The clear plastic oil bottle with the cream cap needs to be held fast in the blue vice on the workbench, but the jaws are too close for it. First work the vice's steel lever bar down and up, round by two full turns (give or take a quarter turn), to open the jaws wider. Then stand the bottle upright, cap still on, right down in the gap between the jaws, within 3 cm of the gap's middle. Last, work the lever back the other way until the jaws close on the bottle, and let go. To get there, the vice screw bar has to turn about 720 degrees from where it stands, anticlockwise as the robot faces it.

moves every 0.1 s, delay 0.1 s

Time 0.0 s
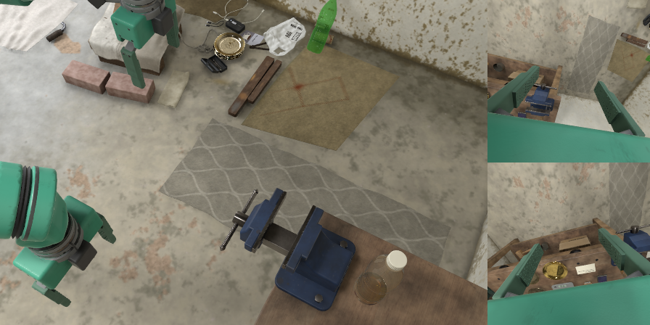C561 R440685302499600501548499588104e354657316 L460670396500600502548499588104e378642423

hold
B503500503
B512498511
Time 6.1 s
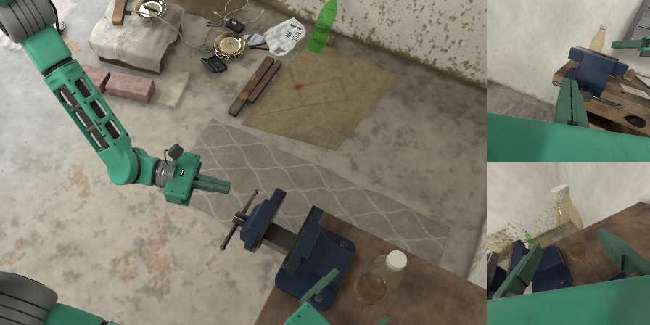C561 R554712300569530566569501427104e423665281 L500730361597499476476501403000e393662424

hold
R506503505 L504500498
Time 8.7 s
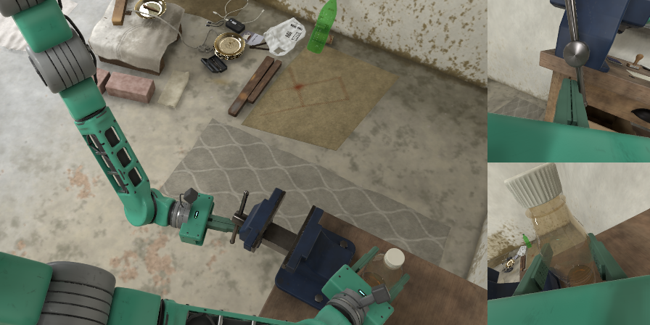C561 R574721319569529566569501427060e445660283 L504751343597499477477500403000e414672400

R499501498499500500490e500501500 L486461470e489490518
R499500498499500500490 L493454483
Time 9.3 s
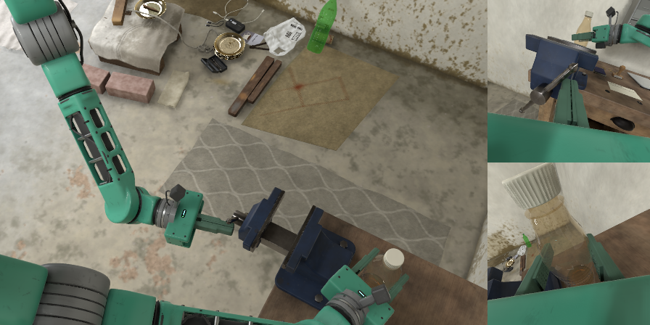C561 R574714317569530565568500427058e443660283 L505727342597500475475500403000e404666415

R500459502 L521498541
R499459503 L519512540
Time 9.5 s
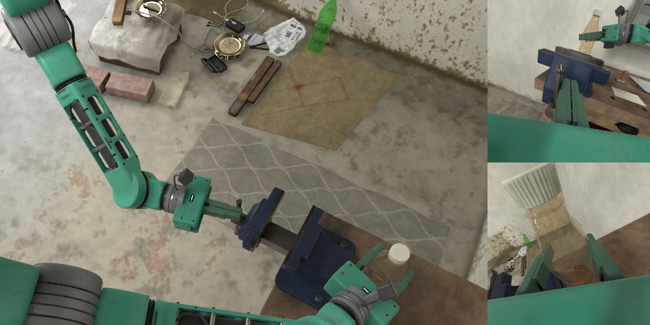C561 R574707317570530565568500427058e440660283 L508727347597499475475500403000e400665417

R497465506 L514522533
R495471506 L509526524
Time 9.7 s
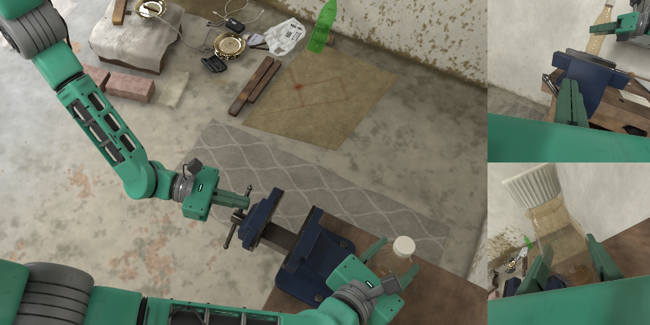C561 R573700318570530565568500427058e437660283 L512730354597499475475500403000e399666415

R495484505 L503519512
R498493502 L500510506
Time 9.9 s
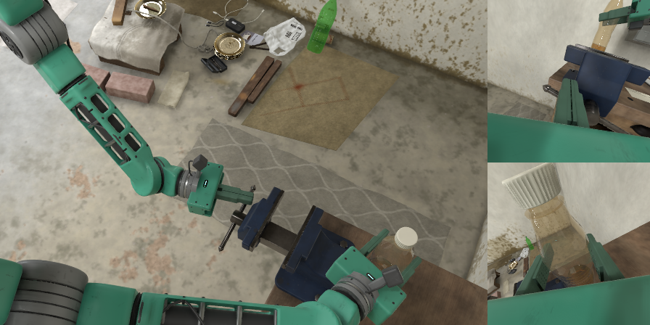C561 R572696319570530565568500427058e435660284 L513734357597499475475500403000e400667413

hold
L500501501
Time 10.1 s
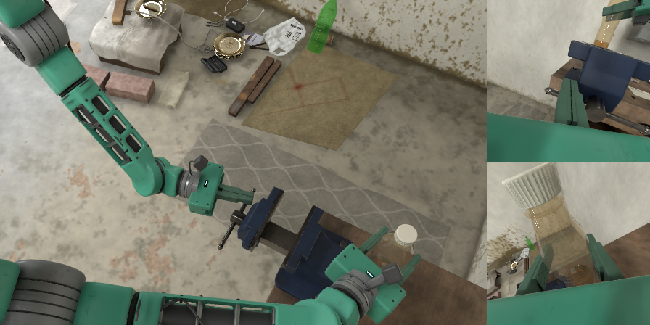C561 R572696320569530566569500427058e435660284 L513735357597499475475500403000e400667413

hold
hold
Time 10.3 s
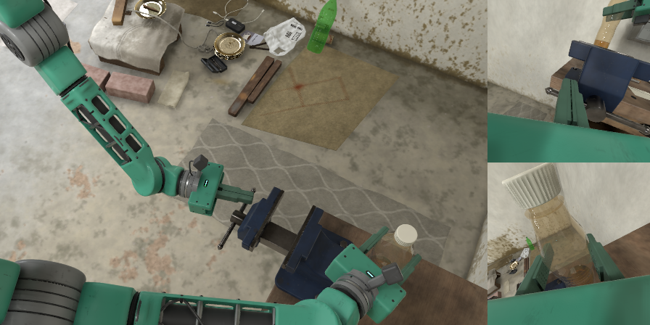C561 R572696320569530566569500427058e435660284 L513735357597499476476500403000e400667413

R492491504500498500500 L500514501
R483482509500496500500 L500528501
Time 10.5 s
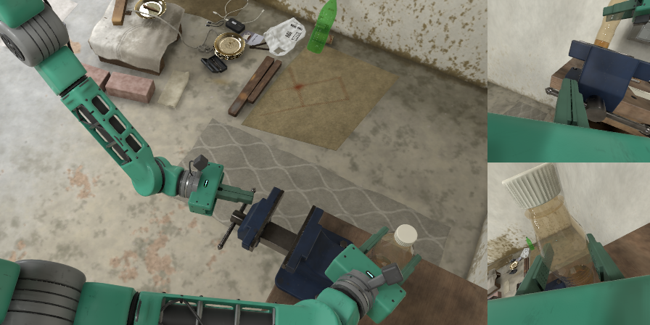C561 R571695320569530566569500428058e434660284 L513736357597498476476500403000e400667413

R471474515500493500500 L495541493
R462472520500491500500e473500503 L488543483
